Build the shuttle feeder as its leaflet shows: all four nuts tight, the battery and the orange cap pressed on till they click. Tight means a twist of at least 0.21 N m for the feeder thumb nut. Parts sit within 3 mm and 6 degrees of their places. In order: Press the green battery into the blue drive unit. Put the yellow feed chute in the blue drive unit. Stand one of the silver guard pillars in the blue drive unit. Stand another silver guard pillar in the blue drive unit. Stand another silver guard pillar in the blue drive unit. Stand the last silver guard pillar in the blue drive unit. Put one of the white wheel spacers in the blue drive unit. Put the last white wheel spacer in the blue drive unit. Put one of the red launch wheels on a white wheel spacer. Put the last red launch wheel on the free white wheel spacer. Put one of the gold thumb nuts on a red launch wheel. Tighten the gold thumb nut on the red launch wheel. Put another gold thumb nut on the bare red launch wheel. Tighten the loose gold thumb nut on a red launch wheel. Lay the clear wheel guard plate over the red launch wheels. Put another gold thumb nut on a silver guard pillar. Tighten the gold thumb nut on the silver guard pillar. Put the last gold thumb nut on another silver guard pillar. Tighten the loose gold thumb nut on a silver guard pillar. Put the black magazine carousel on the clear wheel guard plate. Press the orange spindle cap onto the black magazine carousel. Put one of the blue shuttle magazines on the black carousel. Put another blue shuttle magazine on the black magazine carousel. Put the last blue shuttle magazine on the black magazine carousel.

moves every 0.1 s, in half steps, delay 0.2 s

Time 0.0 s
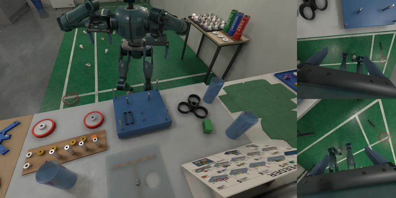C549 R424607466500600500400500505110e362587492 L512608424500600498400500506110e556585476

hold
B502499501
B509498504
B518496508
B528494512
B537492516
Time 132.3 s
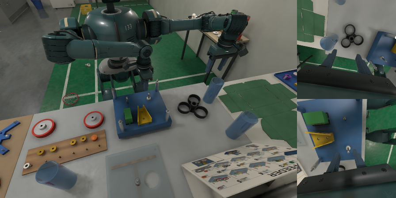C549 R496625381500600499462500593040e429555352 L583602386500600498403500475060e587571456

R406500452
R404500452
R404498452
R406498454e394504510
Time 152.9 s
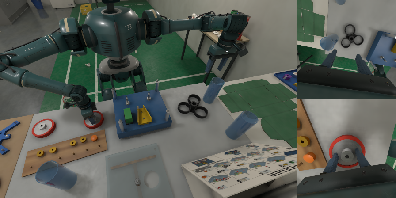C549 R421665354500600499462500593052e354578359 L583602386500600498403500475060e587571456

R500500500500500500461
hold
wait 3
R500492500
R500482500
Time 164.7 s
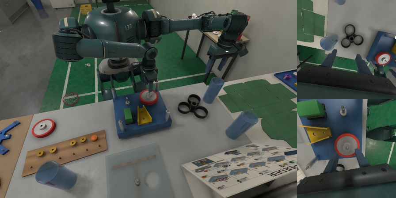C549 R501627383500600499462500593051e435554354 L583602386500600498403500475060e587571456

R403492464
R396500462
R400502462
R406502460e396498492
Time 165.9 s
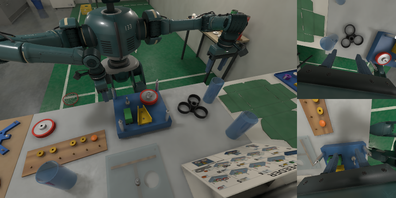C549 R445624360500600499462500593051e375554352 L583602386500600498403500475060e587571456

R405502466e408532556
R407508470e418536559
R407514476e424540563
R405516480e429544569
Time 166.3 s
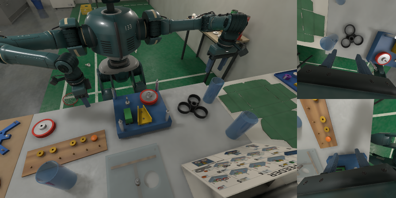C549 R425624352500600500462500593051e353561362 L583601386500600498403500475060e587571456

R401518482
R401520484
R399520484
R399518484
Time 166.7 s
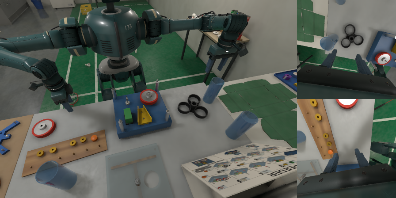C549 R405628348500600500462500593051e338570377 L583602386500600498403500475060e587571456

R399516486
R399514488
R401516488e482540565
R403520488e488538556
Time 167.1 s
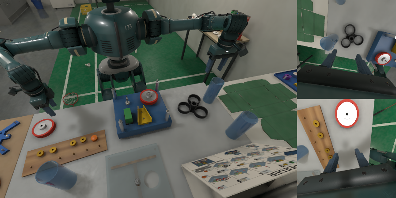C549 R384631345500600499462501593051e329580394 L583602386500600498403500475060e587571456

R414526489
R426530491
R442536492
R458546490
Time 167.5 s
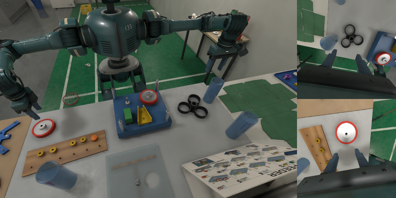C549 R364636343500600500462500593051e326587406 L583601386500600498403500475060e587571456

R472554491
R484556495e500504502
R492554498
R494548498
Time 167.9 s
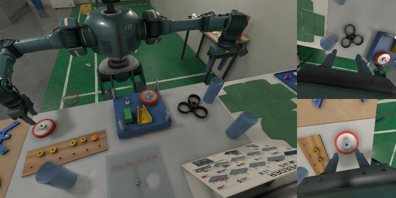C549 R356646341500600500462500593051e325587409 L583602386500600498403500475060e587571456

R496546498
R498542498e500482488
R498536500e500480488
R500528502e502484488
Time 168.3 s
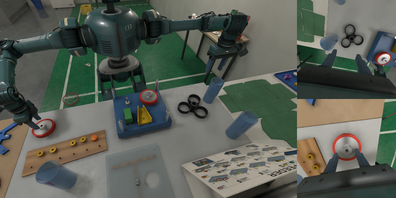C549 R355657340499600500462500593051e325587408 L583602386500600498403500475060e587571456

R500524502
R500522502
R498520502
R500514500
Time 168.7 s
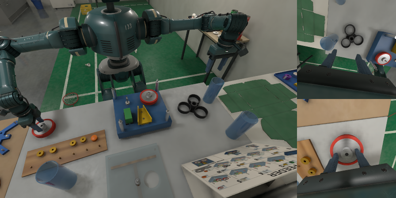C549 R355663341499600499462500593051e326584406 L583601386500600498403500475060e587570456

R500510502
hold
hold
R500502500500500498460
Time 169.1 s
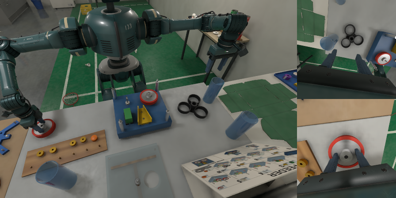C549 R355665341499600499462500593051e326583405 L583602386500600498403500475060e587570456

R500502500500500500460
R500502500500500500460
R500502500500500500461
hold
hold
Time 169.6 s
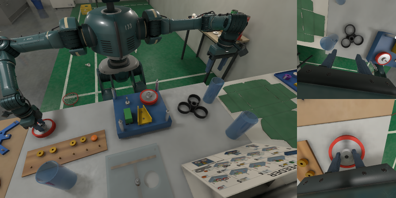C549 R355665341500600499462500593035e326583405 L583602386500600498403500475060e587570456

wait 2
R500492500
R500482500
R502462498
R504446498
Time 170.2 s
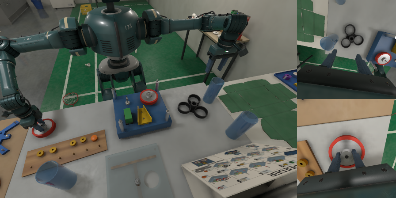C549 R355665341500600500462500593035e326583405 L583602386500600498403500475060e587571456

R512424498
R518408497
R520398495
R520394495
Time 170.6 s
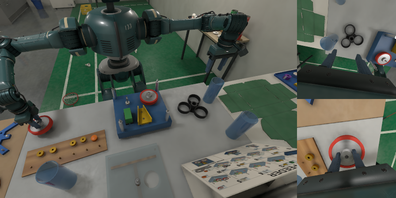C549 R356654341500600499462501593035e325584408 L583601386501600498403500475060e587570456

R522394497
R522398499e503500480
R530412499
R544428502
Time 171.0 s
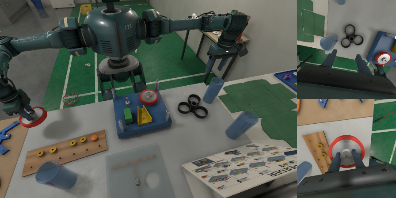C549 R360633340500600499462501593035e325583407 L583602386501600498403500475060e587570456

R564454512
R581476523
R595492528
R603496530
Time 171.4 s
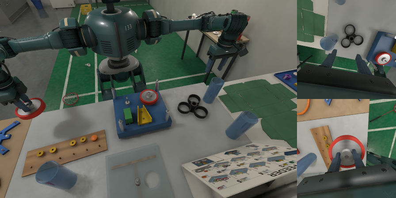C549 R367618340500600499462501593035e326581401 L583601386500600498403500475060e587571456

R605498530
R603498530
R601498530e535466431
R603500530e545462424
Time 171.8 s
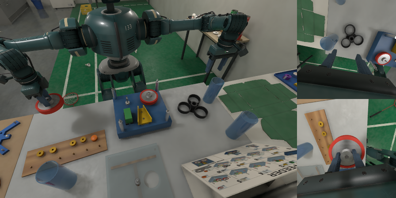C549 R389617347499600499462501593035e330577391 L583602386501600498403500475060e587571456

R601498530e555460422
R601496530e565462421
R601498532e575460421
R601504532e585464423
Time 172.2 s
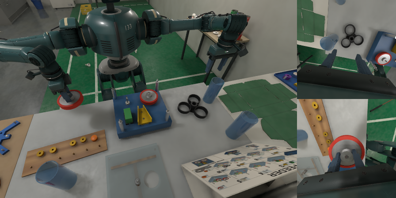C549 R411617354499600499462500593035e339570375 L583602386501600499403500475060e587571456

R605502530e597466426
R609502528e609468432
R609498526e614470444
R605496528e614474454
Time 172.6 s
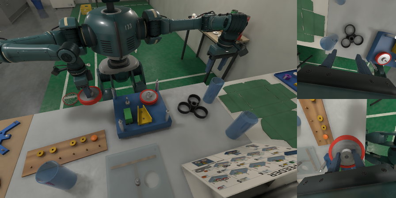C549 R432617361499600499462500593035e357562359 L583602386501600498403500475060e587571456

R599498530e609480466
R593500530e603484476
R579504527e591490484
R565508522e574494489
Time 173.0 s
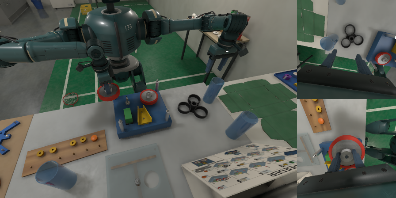C549 R454617367499600499462500593035e381557349 L583601386501600498403500475060e587571456

R547516518e554502494
R531524517e538508497
R517526515e524512497
R508524512e514510495
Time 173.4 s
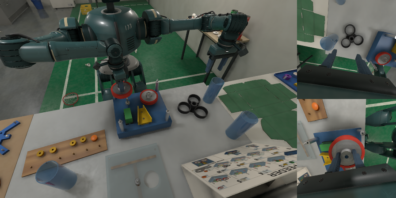C549 R467619372499600499462500593035e398555346 L583602386501600498403500475060e587571456

R504522508e510510496
R504518506e508508498
R502518502e504508498
R498516500e500508498
